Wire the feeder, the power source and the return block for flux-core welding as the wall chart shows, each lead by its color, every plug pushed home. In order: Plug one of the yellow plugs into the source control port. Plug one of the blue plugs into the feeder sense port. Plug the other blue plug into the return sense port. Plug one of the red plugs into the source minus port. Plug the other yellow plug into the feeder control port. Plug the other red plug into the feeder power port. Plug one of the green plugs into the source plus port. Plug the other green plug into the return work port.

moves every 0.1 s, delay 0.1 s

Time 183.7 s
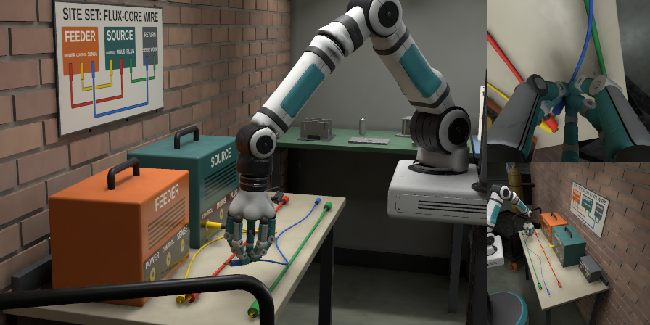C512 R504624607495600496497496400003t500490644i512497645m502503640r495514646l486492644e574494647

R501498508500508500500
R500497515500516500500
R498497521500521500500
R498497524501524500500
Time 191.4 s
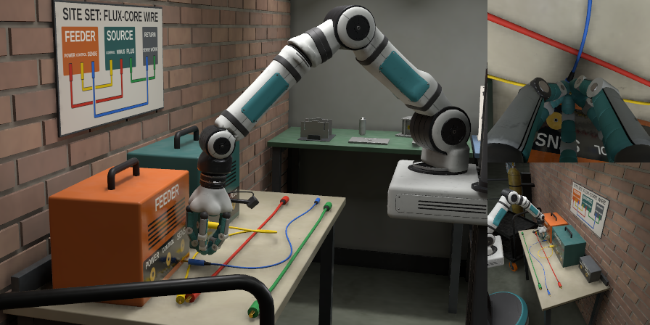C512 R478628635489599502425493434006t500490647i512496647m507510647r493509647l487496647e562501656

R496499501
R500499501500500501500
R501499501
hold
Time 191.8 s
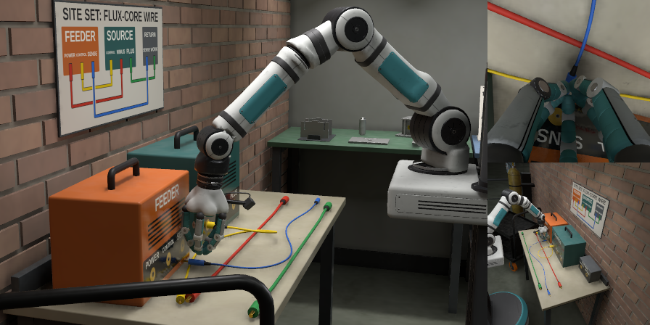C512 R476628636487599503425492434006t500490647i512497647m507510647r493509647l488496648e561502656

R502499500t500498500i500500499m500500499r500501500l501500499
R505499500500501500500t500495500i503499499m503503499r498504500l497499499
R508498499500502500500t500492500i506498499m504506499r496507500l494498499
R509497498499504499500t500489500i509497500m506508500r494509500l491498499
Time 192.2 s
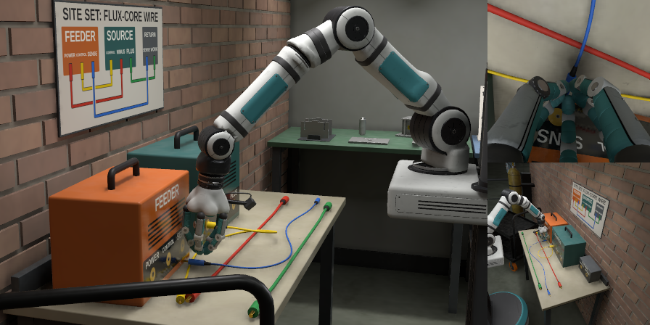C512 R477628636486599503425492434009t500488646i513496647m507510647r492510647l487495647e562501656

R508496497499504499500t500489500i511496500m507509500r493510500l489497500
R507495497499504499500t500492500m506507500
R506494496499504499500t500495500
R504493496500504499500
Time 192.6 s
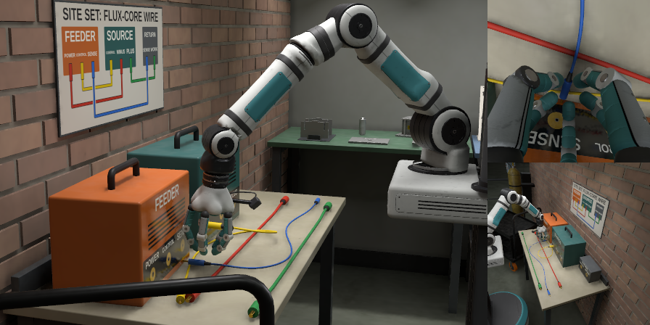C512 R480627634488599502421492439033t500475646i523493646m514519646r486520646l477493646e563500656

R504493496500503499500r499501500
R503495497
hold
Ri501500500
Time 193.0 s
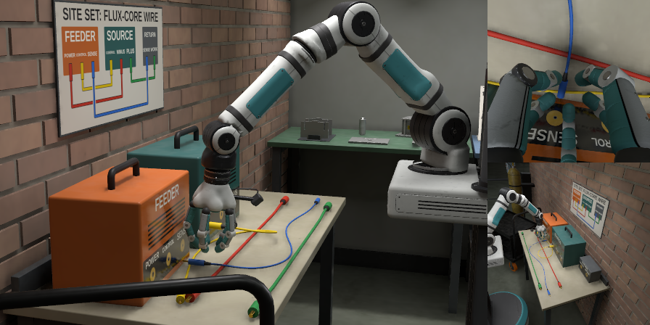C512 R481625632489599503419493442038t500473646i525492646m516521646r484522647l475492647e564499655

hold
R500500501
R498507502500496501500
R495514502501492502500
R495518502501493501500
R496518502501495501500
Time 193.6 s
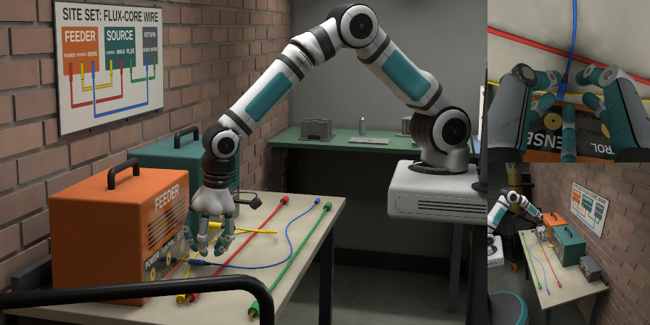C512 R480628633488599503422492438038t500473646i526492646m516521646r484522647l475492647e563501655

R498516502500497501500
R500512501
R501507501500500498500
R501503500499500496500
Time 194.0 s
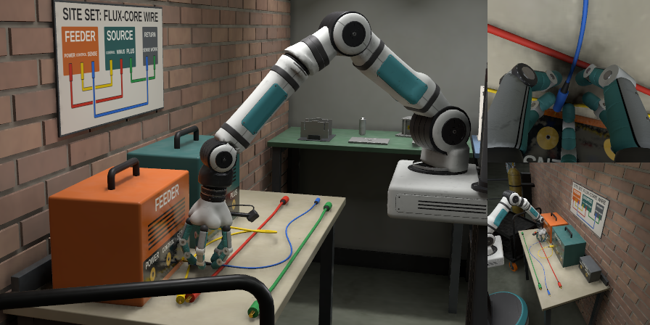C512 R479636633487599503425492434038t500473646i526492646m516521646r484522647l475492647e559505654

R501500500499500497500
hold
R500499501i500500501
Rt500501500m499500500r500499500l502501500
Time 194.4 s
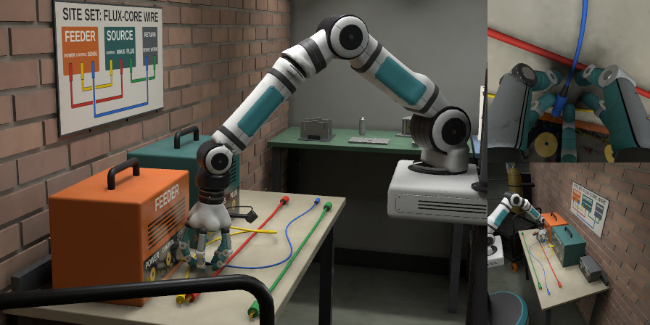C512 R479637633491600502425495434038t500473646i525492646m516521646r485521646l475492647e558506654

Rt500505500i496501500m497497500r502496500l505502500
Rt500508500i493502500m495494500r504494500l508503500
Rt500510500i490503500m494492500r506491500l508502500
Rt500511500i489504500m493491500r507489500l499500499
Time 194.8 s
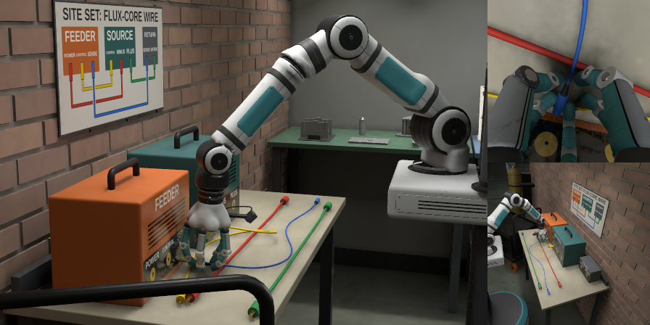C512 R478637633491600502425495434031t500477647i522493647m514519646r487519647l478493647e558507654

Rt500504499i497501498m498497499r501495498l505503497
Rt500510494i486505492m492489492r508485491l519508491
Rt500518488i475507483m486481484r514477482l531511483
Rt500521487i471508480m485479482r515473479l534512478
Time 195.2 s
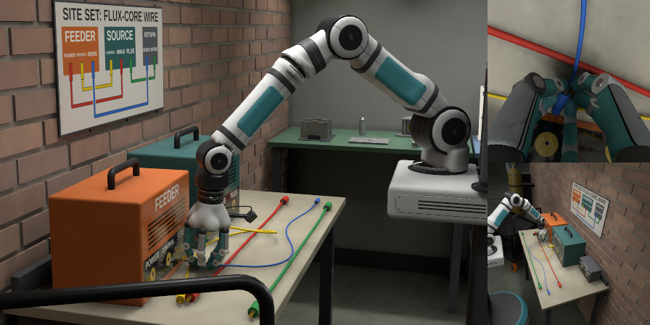C512 R479637633491600502425495434014t500484646i516497646m508511645r493515647l481493647e558507654

Rt500517490i476506483m488484487r512475481l528513480
Rt500514492i477505484m490486489r511477483l524513482
R501500501t500514491i476505483m489485488r511477482l525513481
Rt500515490i475505482m489485486r512476481l526513480
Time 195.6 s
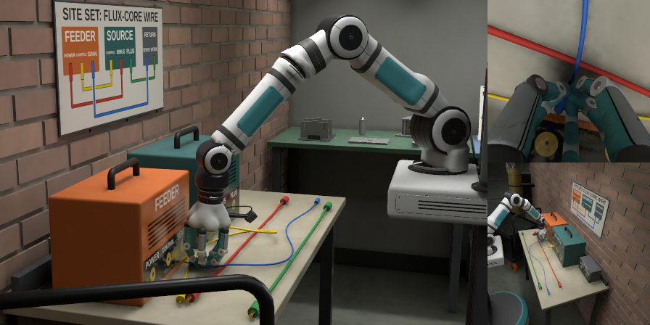C512 R479636633491600502425495434004t500490644i512499644m504506641r496513645l488492646e558507654

R502501500
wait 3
R501501501
hold
hold
R503501500
R505501500
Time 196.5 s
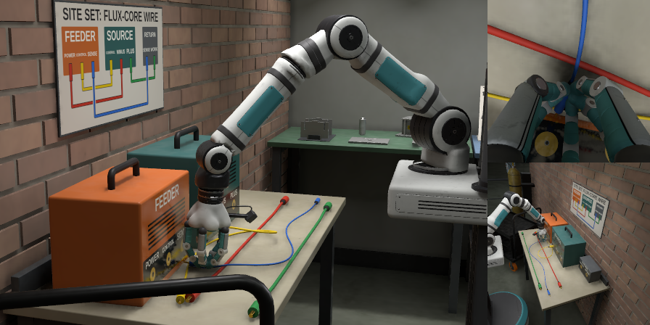C512 R479636633491600502425495434004t500490644i512499645m504506642r496513645l488492646e558507654

R506502500
R506501499t500511493i481504487m491488490r509481486l520510486
Rt500504498i493501496m497496497r503493496l507504496
R503501500500501499500t500499500i501500500m500501500r500501500l499500500
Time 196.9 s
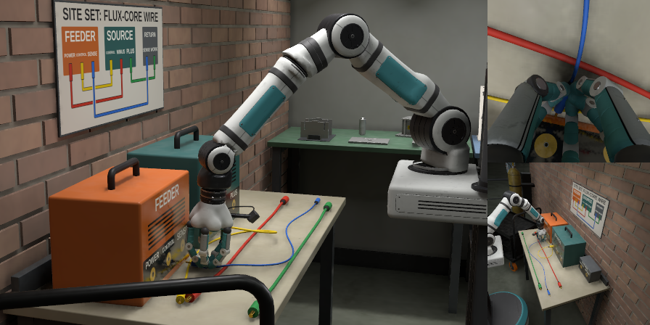C512 R480636633491600502425495434004t500490644i512499645m504506642r496513645l488492646e558506654

R502501500499502499500
R501501499499503499500t500499500i501500500m501501500r500500499
R500501499500503499500t500498500m501501500r500499499l500499499
R500501499500502499500t500496500i502500499m502502500r499501499l498499499
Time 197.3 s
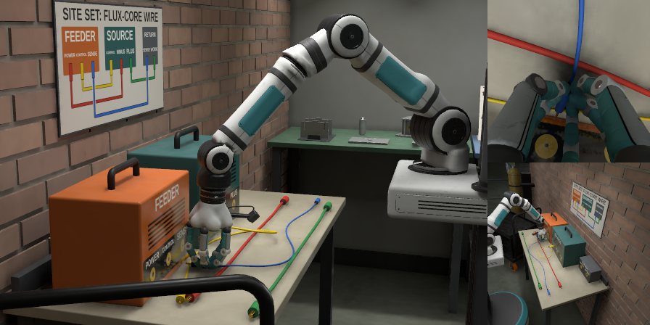C512 R480636633492600502423495436008t500489644i514498645m505507642r495516646l486492646e558506654

R501501499499502499500t500490501i506497500m506507502r495504500l492498500
R501500499499502499500t500483503i510495501m509512504r492506501l487498501
R501499500500502500500t500483503m508511504r491506501l489500501
R500498500t500492502i506497501m506508503r493503501l494501501
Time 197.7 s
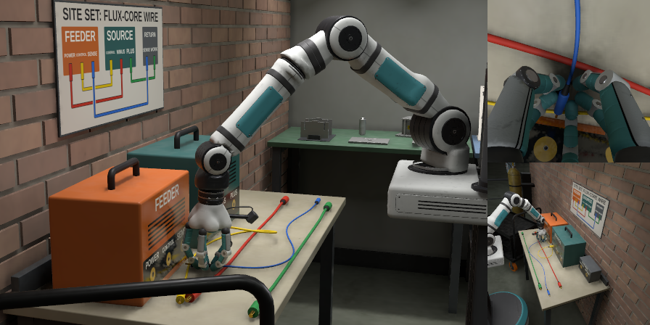C512 R480637632494600501421496439028t500476645i521494646m511515644r489520646l477490646e557507654

Rt500500501i503498501
R501499500m502503501l500501500
Rt500502500
hold
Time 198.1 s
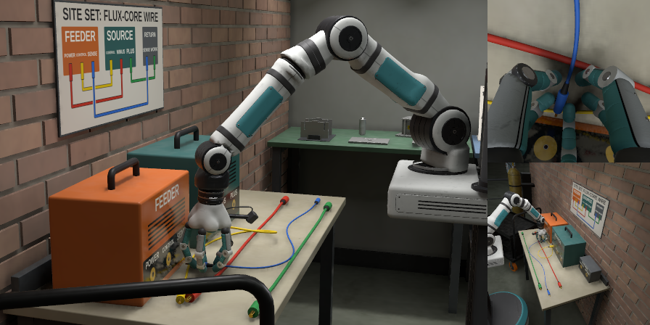C512 R480637632494600502421496439038t500472647i525492647m515521646r485522647l474491647e557507654

Ri501499500
R501499501499501500500
R500500500499503500500
R499500499500503500500
R499500499500502500500
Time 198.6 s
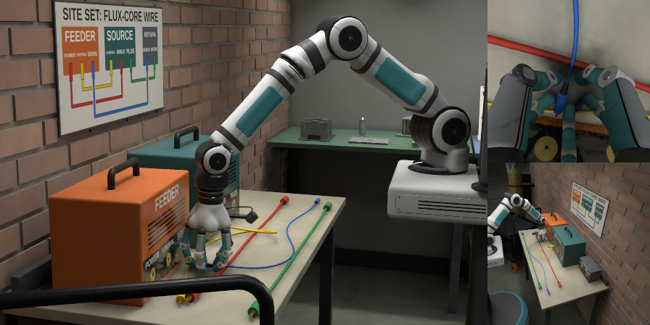C512 R480637632494600501420496440038t500473647i525492646m516522646r485522647l474492646e557507654

hold
R501500501
Rt500503500i499501500m499498500r501498500l502500500
Rt500506500i495502500m497496500r503495500l505502500
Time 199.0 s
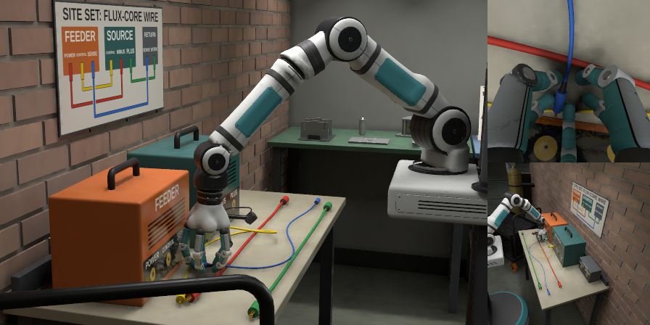C512 R479637631494600501418496442037t500473647i525491646m516522646r485521647l474492646e557508654

Rt500509500i492503500m495493500r505493500l508503500
Rt500506500i490504500m494492500r503496500l510503500
Rt500500499i495502500m497496500r503495500l499500500
Rt500498500i495502500m497496500r503494499
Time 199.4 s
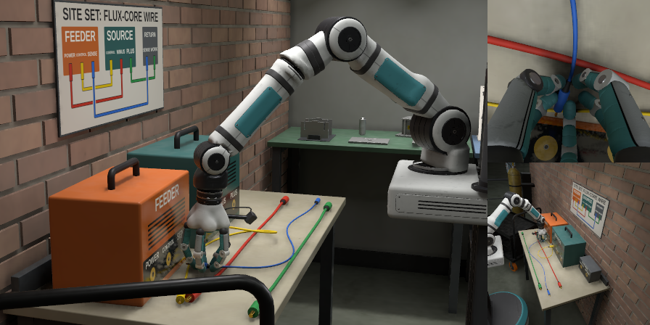C512 R479637631494600501418496442026t500480647i520493647m513517647r488518647l478493647e557508654

Rt500504499i497501498m498497498r503494497l506503497
Rt500509497i493502495m495494495r505491494l512505495
Rt500511496i491502494m494492493r505490493l516506493
Rt500508496
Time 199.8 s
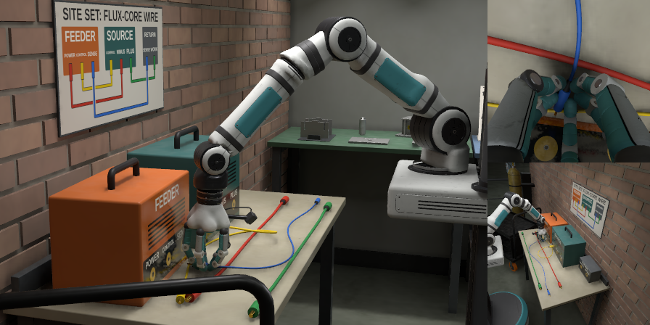C512 R479637631494600501418496442016t500482646i514497645m508511645r493515646l481493647e557508654

Rm497495497r501491496l511506494
hold
R501500501t500507497r500491497
hold
R501501500
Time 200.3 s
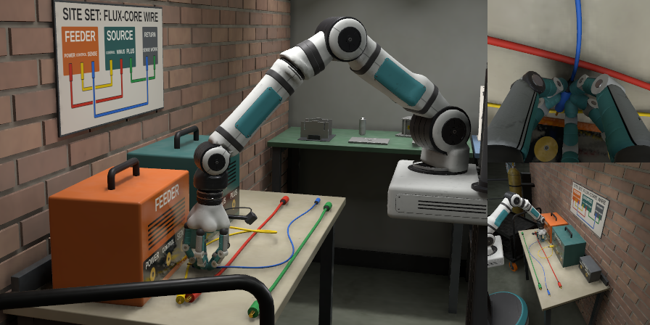C512 R479637632494600501418496442011t500484646i513498644m506508642r494514645l484493646e557508654

hold
hold
Rt500507496i492499497r499491497l510508495
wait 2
R502495501t501507496i493498497l510508494
R503489501500499501500
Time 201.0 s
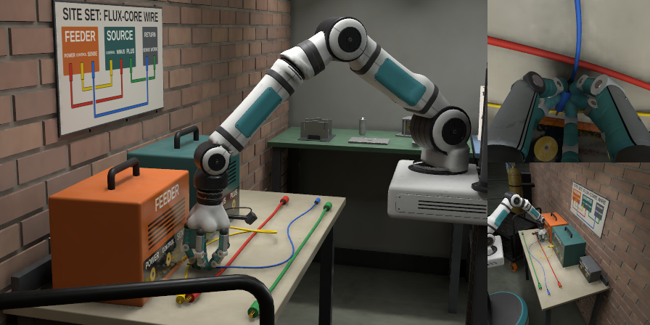C512 R479637631494600501418496442011t500484646i513498644m506508642r494514645l484493646e557508654

R504485501501497502500
R504483502501495502500t501503499i498498500m500500501r497494499l506507496
R504484504501494502500t501503499i498498499
R502485506501494502500t501503499i496498499r497493498
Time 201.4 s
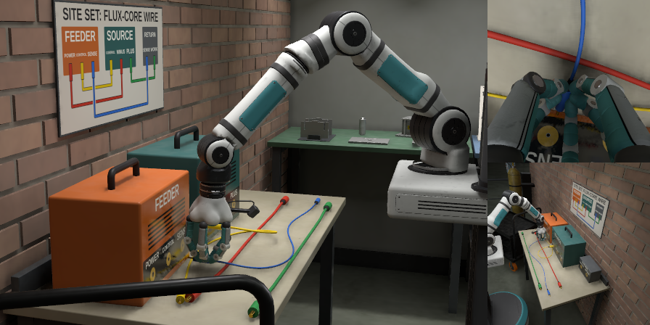C512 R480632632492600502421495439010t500486645i513497645m505508642r494514645l484494646e560504654

R501488507501495502500t501503499i495499498
R499490506
R499493504500499501500
Rt501502499i496500498r498491497
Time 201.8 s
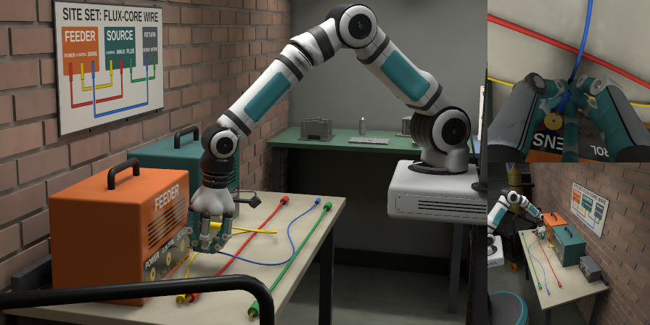C512 R480627634489599503426494434010t500486645i513497645m505508643r494515646l484494646e563500656

hold
hold
R500501501501501503500
R498503502501502505500
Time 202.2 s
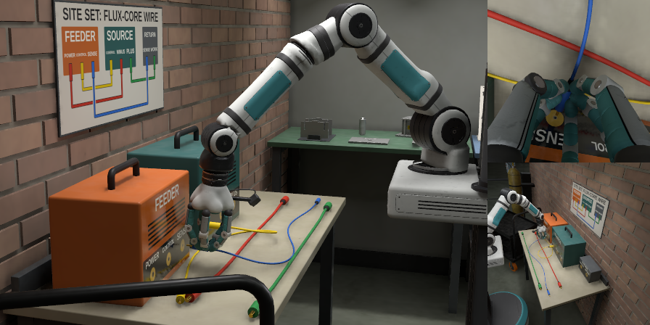C512 R480626635489599502426493433010t500487645i513498645m505508643r494515646l484494646e563500656

R498502502500502504500
R498500501
R499498501
hold
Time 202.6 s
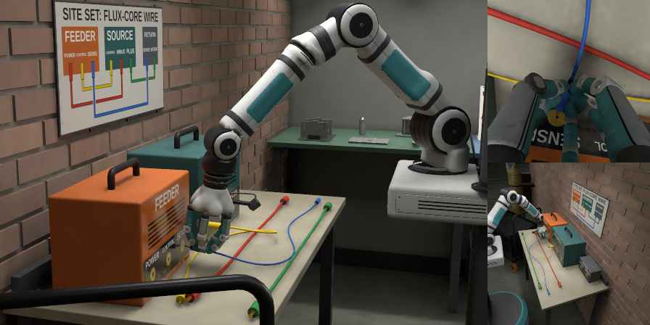C512 R478628635484599503425490435010t500487645i513498645m505508643r494515646l484495646e563500656

hold
hold
R500499500
R499499500
R499498500
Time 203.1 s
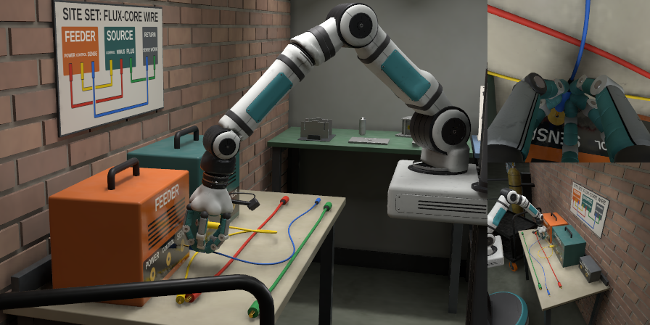C512 R478627635484599503425490435010t500487645i513498645m505508643r494515646l484495646e563500656

R498498501
R498498501
R498499501
R499498501501500502500
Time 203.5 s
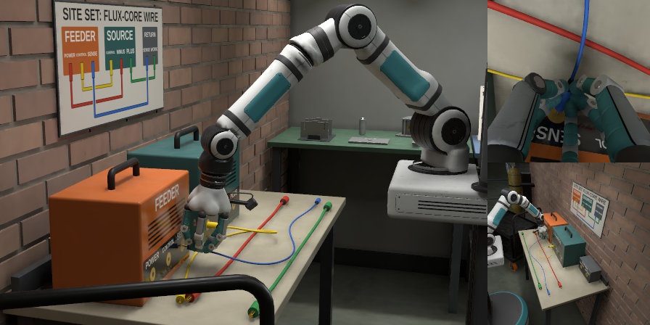C512 R477627635484599503425490435010t500487645i513498645m505508643r494515646l484494646e563501656

R499498501501500503500
R499497501501500504500t501502498l505507496
R498497501501500504500t501503498i495500497m500499499r498490497l506508496
R498497501501499504500t501504497i494500496m499498498r498490496l507508495
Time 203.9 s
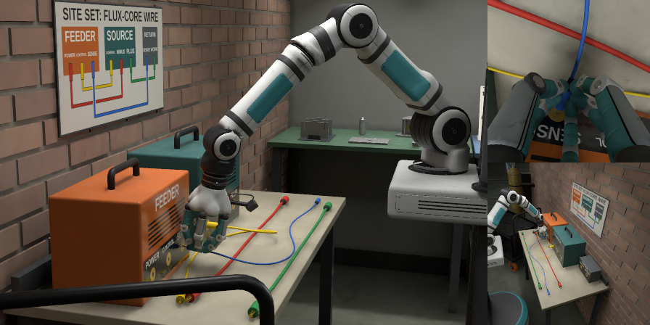C512 R476627635480598505425488435010t500486645i513497645m506508643r494514646l484494646e563500655

R498497501500500504500t501505498i493501496m498497498l508509495
R499497501500500503500t501506497i492501496m498497498r497489496l509510494
Rt501506497i492501496r497488496
Rt501506497m498497498
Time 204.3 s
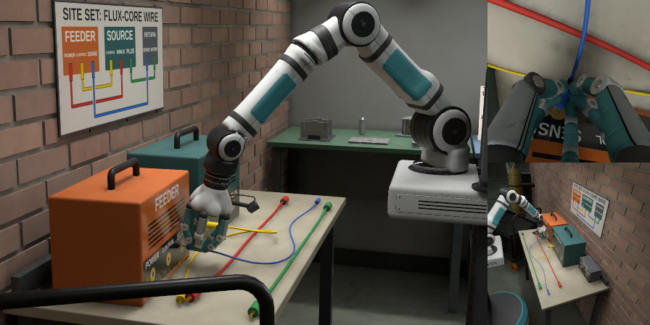C512 R476627635477597505426486434009t500486645i513497644m505507642r494514646l484494646e564499655

hold
Rt501505497i492502495l509511493
R498498501501500504500
R498498501501500506500
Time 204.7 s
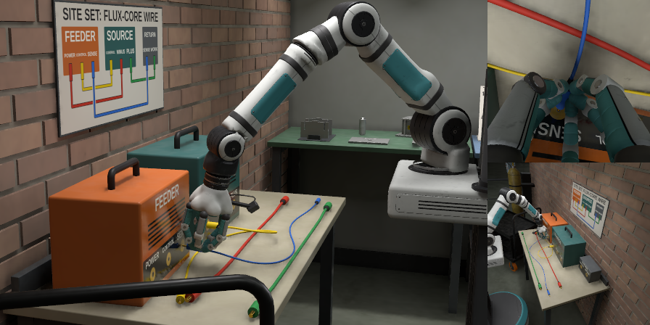C512 R476627635476597506426486435009t500486645i513497644m505507642r495514646l484494646e564499655

R497497500501500507500
R497497501501500506500
hold
R497497501500500503500t501504498i494501497m499498499r501493497l507507495
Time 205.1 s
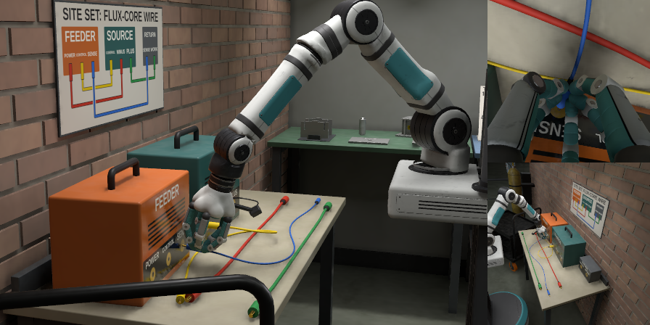C512 R476627635470595507427482434009t500486644i513497644m505507642r495514646l485494646e566498655

R498498500t500501499i498500499m500499499r499497499l502503498
R499497500t500499500i501500500m500501500r499500500l499500500
R501495500500499500500r499501500l499500500
R504493499500499497500i501500500m501501500l499500500
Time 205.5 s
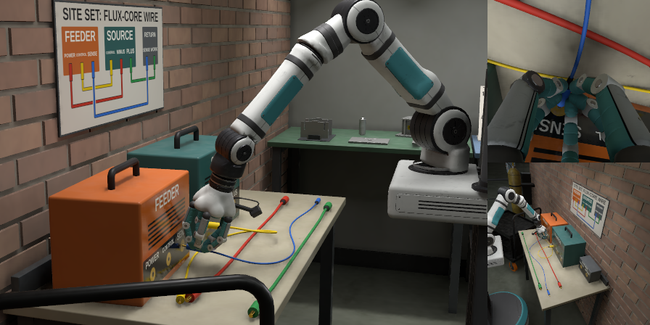C512 R476627635468595507427480434011t500484645i514497645m505507642r494515646l484494646e566498655

R508493498499500493500t500500499m501501500r500501499l498499500
R511493497497500489500t500496500i504499500m504505501r497503500l496499500
R512495498496500486500t500491501i508497501m507510503r493506500l493498501
R509497498496499486500t500490502i510496502m509512504r492506501l492498501
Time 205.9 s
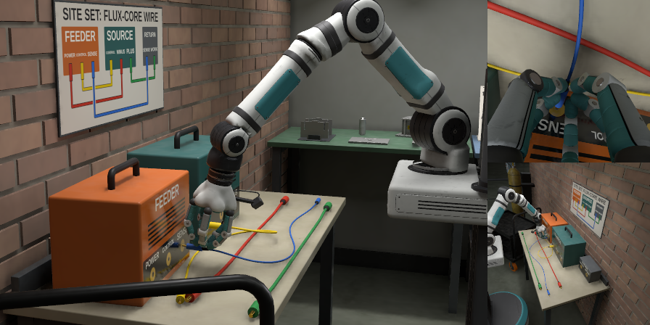C512 R479624634480598505425488435017t500482645i516496645m507510642r492517646l482493646e567497655

R505498498498499491500
R503499499499500496500m504506502
Ri502499500m502503501r498501500
Rt500499500i501499500r499500500
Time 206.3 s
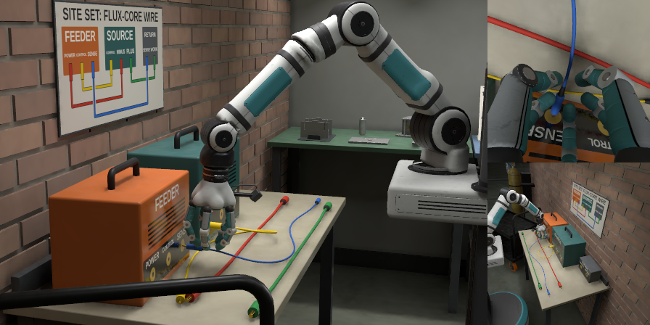C512 R481624633492600502425495434036t500474646i525493647m515521646r485522647l475491647e564499656

R501499501500500501500
R503505501501499505500
R505510500502499509500
R506510500502499507500
R504507500t500501500i499500500m500499500r501499500l502501500
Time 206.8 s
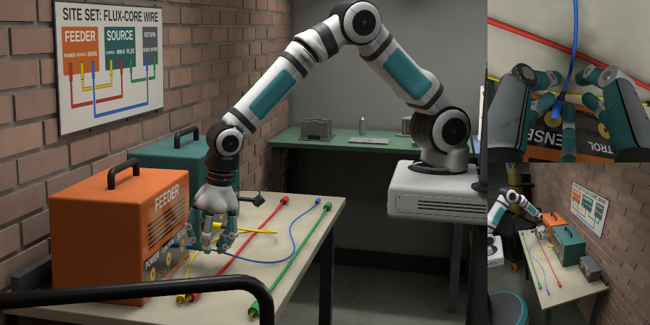C512 R482627633485599503426491434038t500473646i525492646m515521646r484522647l475491647e565498655

R501504501t500504500i496501500m498496500r503496500l505502500
R500501502
R499499503t500504500i495502500m497496500r503496500l505502500
Rt500504500i495502500m497496500r503495500l505502500
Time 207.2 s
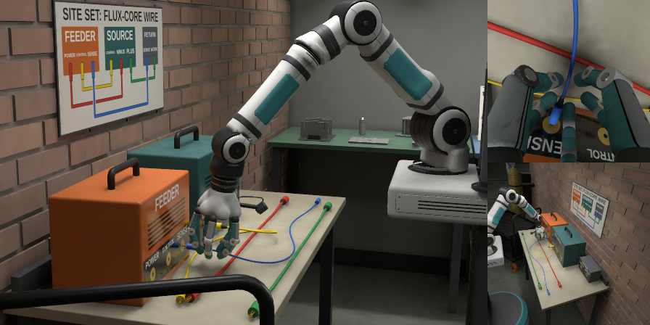C512 R483629633483598504426490433033t500475646i523492647m515520646r486520647l477492647e565498655

R500498502t500504500i495502500m497496500l505502500
R500498502t500504500i495501500m497496500r502495500l501501500
R500499503t500504500i495501500m497496500r502494499l500500499
R500499503t500504500i495502500m497496500r502494499
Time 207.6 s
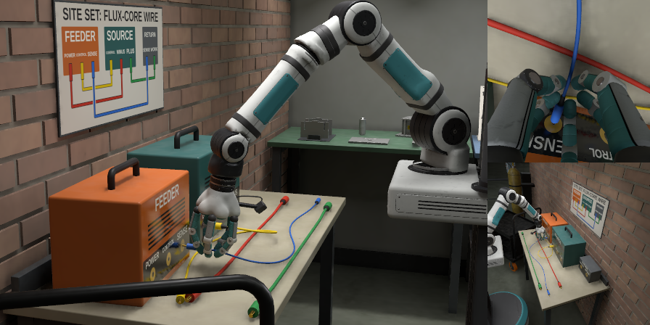C512 R482629634483598504426490433022t500481646i517495647m511515647r490517647l482493648e565499655

Rt500505500i495502500m497496500r502494499
Rt500506500i495502500m497496500r502494500
R500498501499501498500t500506499m497497500
R499497501499501496500t500507496i491503495m495494496r503493496l507503497
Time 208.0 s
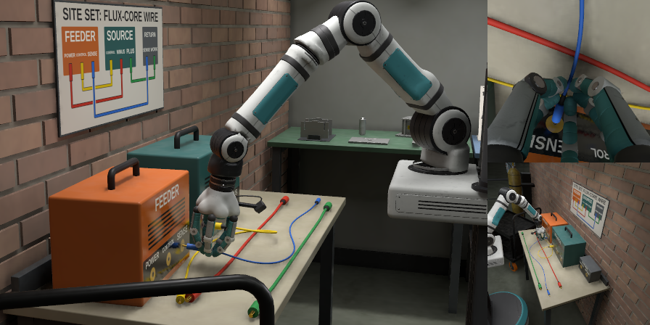C512 R482629635483598504426490433013t500484648i513496648m508510647r494512647l481493647e565499655

R498497501499501495500t500519489i475507483m485480484r512480484l523508487
R497496501498501495500t500527481i465511470m479472471r518471472l533511476
R496497502t500526482i466512471m479473472r518472473l530511476
R494498503500500500500t500523484i469512474m481477476r516474476l524511481
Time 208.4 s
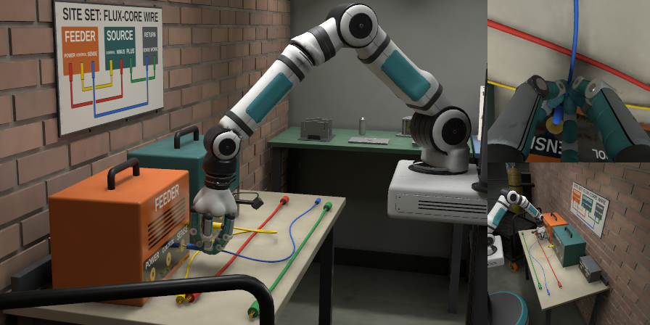C512 R482628635490599502425494434004t500488646i509495646m506505645r496509645l490494643e563500656

R493499503501500502500t500519488i474510480m485481482r513478481l517509487
R491498503500500503500t500515491i479509485m488486487r510482486l512508492
R489498503500500504500t500512494i484507490m491490492r507486491l506506496
R487498504500500504500t500508496i489506494m494495496r503491496l501504499
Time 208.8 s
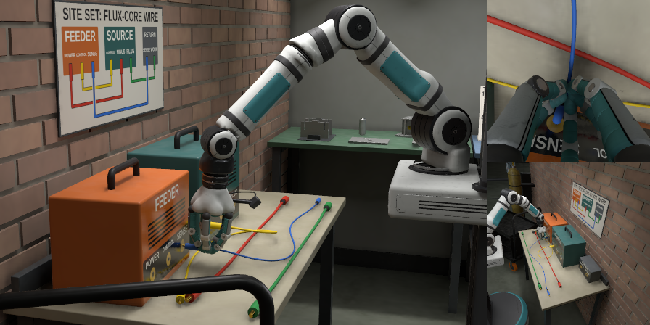C512 R480628635490599503425494434003t500487647i509495646m506504644r497509645l492494642e562501656

Rt500507496i492506495m495498497r501494497l498504500
R489499503500500502500t500508496i490507494m493498497l500504500
Ri487508492r500494497
Rt500510495i485509491m490497496r499493497l503505498
